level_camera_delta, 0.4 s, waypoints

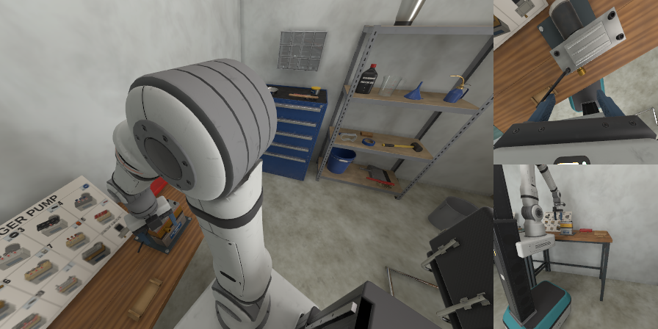R -286 522 277, 1 100 1, 73 -1 68, 80. Base. Head -51 40. Camera 1496, 0 64 76, 100 0 0

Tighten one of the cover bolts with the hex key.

R425502556499479501500 B500500500
